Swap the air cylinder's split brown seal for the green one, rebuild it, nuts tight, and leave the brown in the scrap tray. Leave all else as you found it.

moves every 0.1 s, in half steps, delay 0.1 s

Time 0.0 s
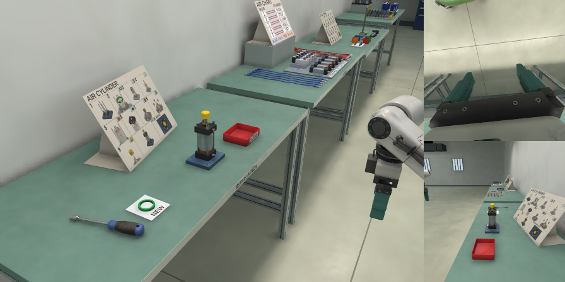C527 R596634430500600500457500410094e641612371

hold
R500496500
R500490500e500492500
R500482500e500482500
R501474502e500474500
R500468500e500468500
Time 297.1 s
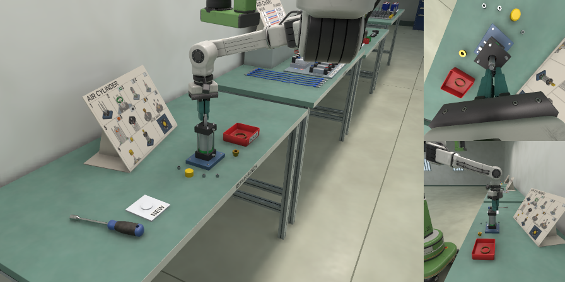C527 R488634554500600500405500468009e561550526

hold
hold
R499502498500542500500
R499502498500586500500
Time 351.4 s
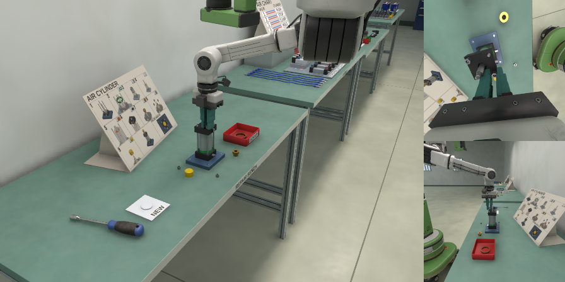C527 R492635540500600500588500452014e568550524

R502500499500388500500
R502500499500388500500
R500498500500388500500
R500498500500388500500
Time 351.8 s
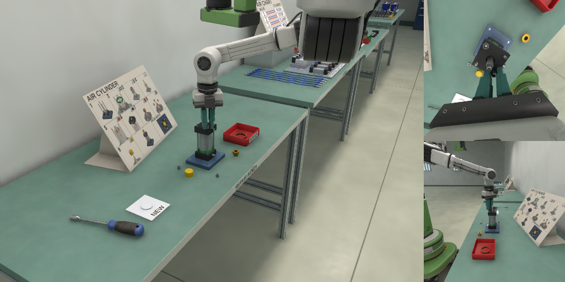C527 R492635540500600500595500530014e568549525

R500500500500388500500
R499500498500388500500
R500498500500390500500
R500498500500388500500
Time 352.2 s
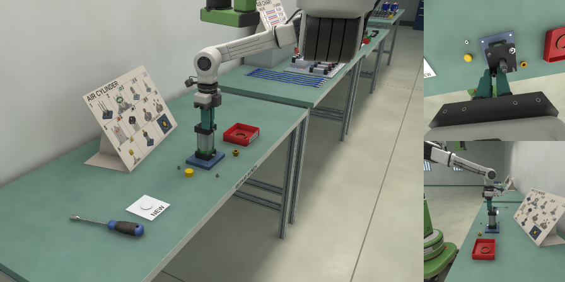C527 R492635540500600500535500594014e567546525

R500500500500388500500
R499500498500388500500e500502500
R500500500500388500500
R500500500500388500500
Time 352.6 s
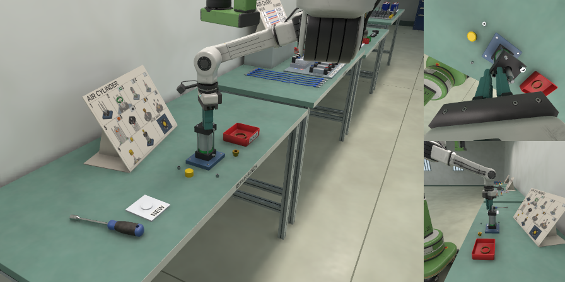C527 R492635540500600500466500594014e567546525

R500498500499388498500
R499498498499388498500
R500498500500390500500
R502500499500390500500
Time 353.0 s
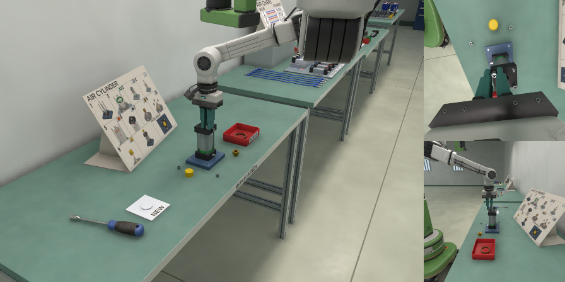C527 R491635540500600500405500531014e566544526

R503500501500388500486
R500500500500388500500
R500500500500396500500
R500498500500432500500
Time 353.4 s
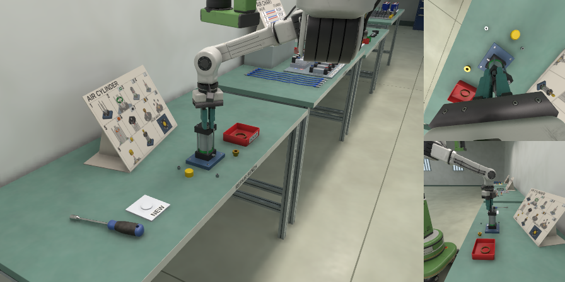C527 R492635540500600500407500462014e566544526

R500498500
hold
hold
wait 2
R500498500500544500500
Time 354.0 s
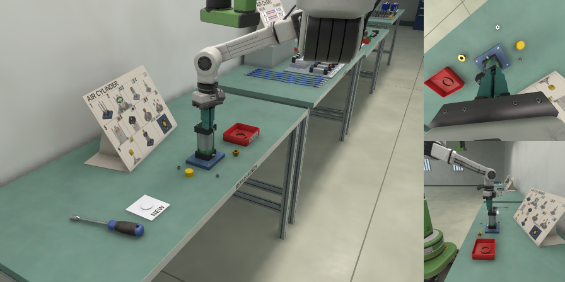C527 R492635540500600500423500437009e566543526

R500498500500588500500e504510498
R500498500500610500500
R500498500500612500500
R500498500500612500500
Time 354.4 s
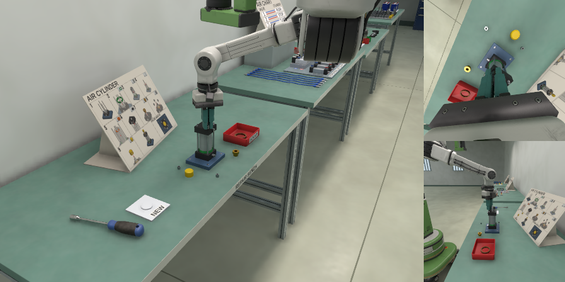C527 R492635540500600500402500482009e567545526

R500498500500612500500
R500498500500612500500
R500498500500612500500
R500498500501612502500
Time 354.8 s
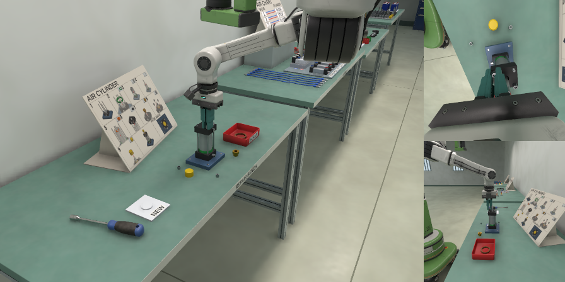C527 R492635540500600500419500559009e567545526

R500498500501612502500
R500498500500612500500
R500498500500612500500
R500498500500612500500e504510498
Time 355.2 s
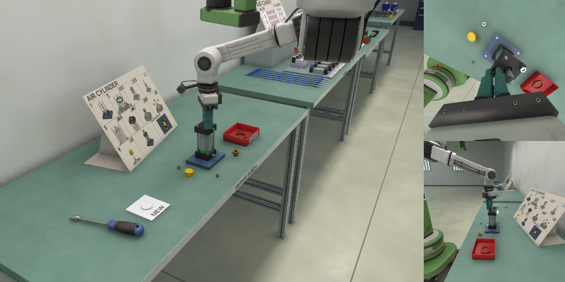C527 R492635540500600500496500600009e567546525

R500498500500612500500
R500498500500612500500
R500498500500612500500
R500498500500612500500
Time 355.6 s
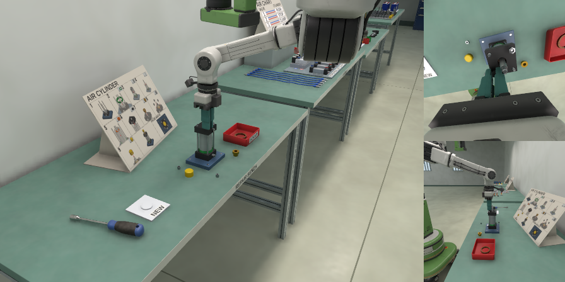C527 R492635540500600500562500578009e568548525

R500498500500610500500
R500498500500610500500e505512497
R500498500500612500500
R500498500500612500500
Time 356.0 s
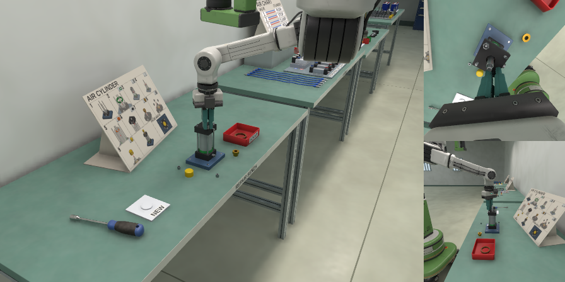C527 R492635540500600500600500500009e568550525

R500498500500612500500
R500498500500612500500
R500498500500612500500
R500498500500612500500
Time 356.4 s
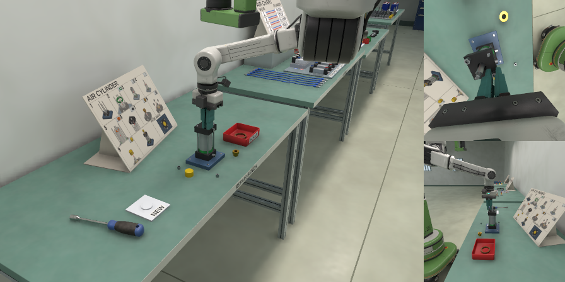C527 R492635540500600500576500435009e569552524

R500498500500604500510e504516495
R500498500500568500505
hold
R500500500500504500500
